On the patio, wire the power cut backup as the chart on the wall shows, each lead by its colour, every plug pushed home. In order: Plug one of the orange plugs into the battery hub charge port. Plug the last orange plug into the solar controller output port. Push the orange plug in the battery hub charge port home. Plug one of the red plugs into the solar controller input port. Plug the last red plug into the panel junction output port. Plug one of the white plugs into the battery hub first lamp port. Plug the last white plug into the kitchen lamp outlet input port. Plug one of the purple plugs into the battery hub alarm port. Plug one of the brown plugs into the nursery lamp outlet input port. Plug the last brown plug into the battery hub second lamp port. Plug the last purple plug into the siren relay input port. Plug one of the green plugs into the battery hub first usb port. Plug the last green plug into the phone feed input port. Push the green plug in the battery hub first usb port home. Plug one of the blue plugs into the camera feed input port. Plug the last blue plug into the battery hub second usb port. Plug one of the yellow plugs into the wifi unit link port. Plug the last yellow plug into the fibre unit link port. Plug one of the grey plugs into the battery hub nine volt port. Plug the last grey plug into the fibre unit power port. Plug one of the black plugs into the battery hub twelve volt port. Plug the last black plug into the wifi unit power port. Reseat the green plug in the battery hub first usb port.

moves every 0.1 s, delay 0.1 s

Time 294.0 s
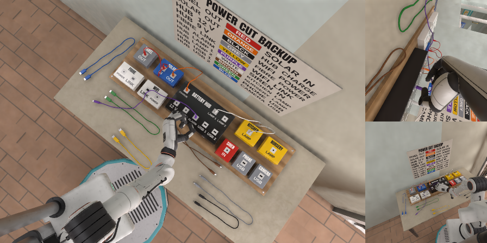C581 R505791300577540549447500585010t524544655i525590657m509561605r486557594l470555585e438669213

R497495489501498501500t501504498i501496498m500500498r500501498l500501498
R495491482502496501500t500501499i500498499m500500501r500501500l500500499
R494489479502494502500t500504499i500497499m500500498r500500498l500500498
R496491479501494502500t501506498i501494498m500500495r500500496l500500496
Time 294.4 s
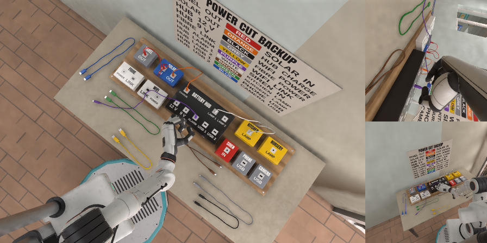C581 R503788295575540553443498582007t525546654i525587656m509561604r486558593l470556584e437668210

R500494481501494502500t501506498i501494498m500500495l501501496
R501496481501493502500t499497502i499503502m500500503r500500503l500500503
R502496482500493502500t499494503m500502505r500500503l500500503
R505497482499493502500m500500503r500500503
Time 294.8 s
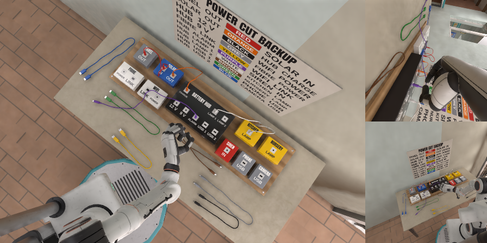C581 R502785287568541561435495576003t525549654i525585656m509561602r486557592l470556583e437666203

R508500483499493502500m500500502r500500502l500500501
R509502482499493502500m500500502
R510502482498492502500
R514503480496488503500
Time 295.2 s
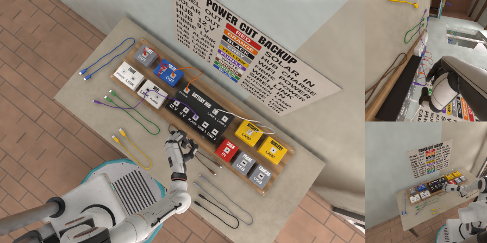C581 R504784280559544568427494568009t524545655i525588657m509561605r486557594l470556584e440667199

R518504477494485502500
R518504477493485501500
R515504480492486500500
R514504482490486500500
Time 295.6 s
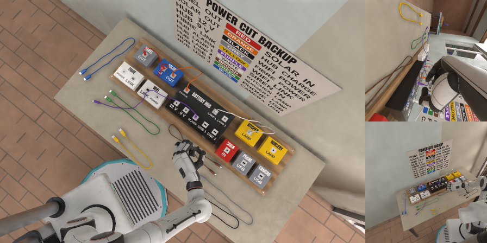C581 R510785271543551575414497551009t524545655i525588657m509562605r486557594l470556584e447670195

R514503482488486499500
R514503483488486498500
R512503485487486498500
R511503485486487498500
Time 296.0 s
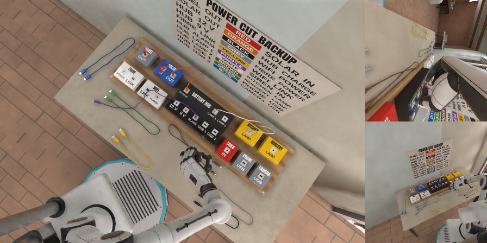C581 R515787263528562574405506532009t524545655i525588657m509562605r486557594l470556584e453674195

R510503486486488497500
R510503488487489497500
R509502489487489497500
R509502489486490497500
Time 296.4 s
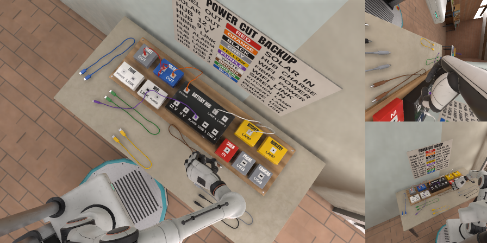C581 R519788257518574565402513512009t524545655i525588657m509562605r486557594l470556584e456676197

R509502489485490496500
R510504490484490496500
R510505491484490497500
R509508492484490497500
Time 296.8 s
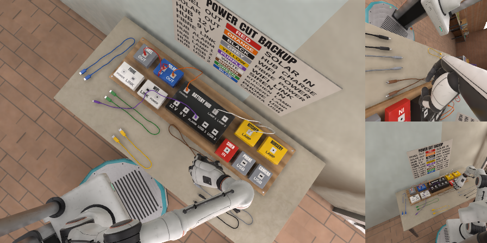C581 R523790251513586550402519493009t524545655i525588657m509562605r486557594l470556584e458679201

R509511494484491497500
R509513496485492496500
R509513497485492496500
R508513497484491497500
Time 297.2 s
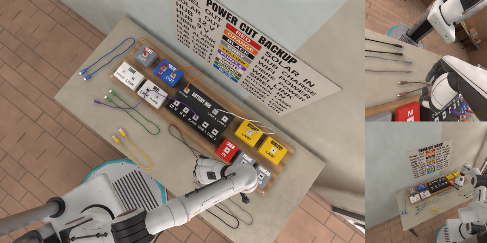C581 R527794247511594531405519475009t524545655i525588657m509562605r486557594l470556584e462684207

R508513497484492497500
R509514497484492496500
R509514496483492495500
R508514496483492495500
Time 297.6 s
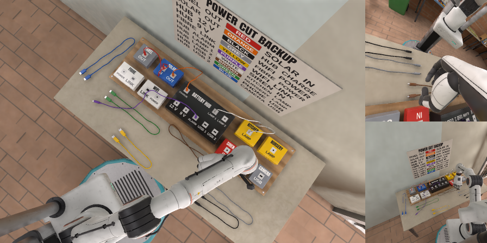C581 R531800245512599510410515459009t524545655i525588657m509562605r486557594l470556584e465691215

R508513497484492495500
R507512498486493495500
R505510498489494496500
R503508498492496497500
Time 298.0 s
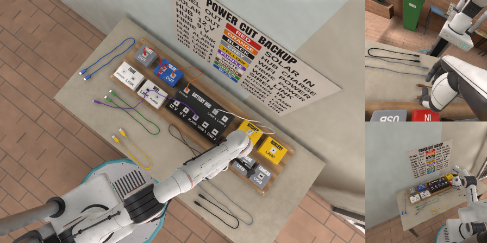C581 R535805242518598490416510447009t524545655i525588657m509562605r486557594l470556584e467698223

R502505499494498498500
R501503499497499498500
hold
hold
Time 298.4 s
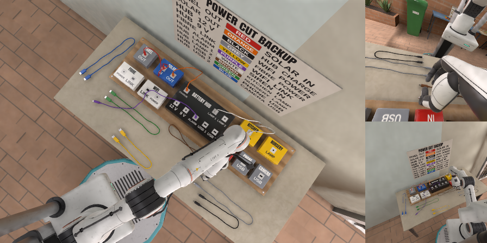C581 R536806242521596483418508444009t524545655i525588657m509562605r486557594l470556584e467701226

hold
R499502500t500502499i500498499r500500499
R498505500t501504498i501496498m500500498r500500497l500500498
R496508499t500502499i500498499m499500500r500500499l501500500
R495510498500499500500t500503499i500497499m500500498r500500498l500500499
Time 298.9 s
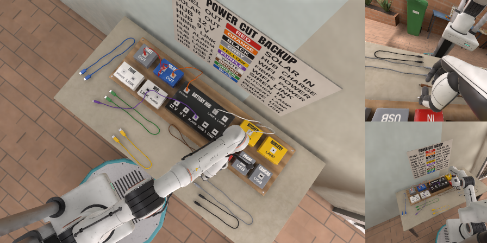C581 R536807242521596484418508444006t524547654i525587656m509562605r486557593l470556584e467701226

R495511498t501505498i501495498m500500495r500500496l501501496
R495513498t501505498i501494498l501501496
R494514498t500497502i500502502m500500503r500500503l500500502
R493513498m500499505r500500503l500498504
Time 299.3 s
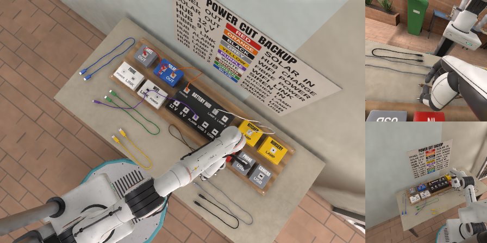C581 R534811241521596484418508443000t525552652i526582654m509562600r486557589l470556580e467701226

R494511499500499500500i499504502m500500503r500500503l500500503
R496510499m500501502r500500502l500500501
R497508499
R498506499
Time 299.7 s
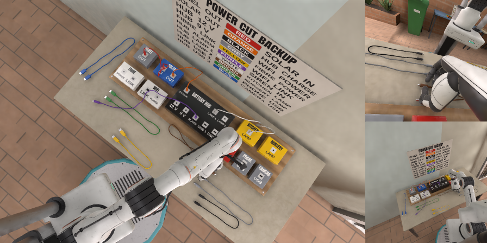C581 R532816241521596484419508442005t525547655i525586657m509561604r486557593l470556584e467702227

hold
hold
hold
hold
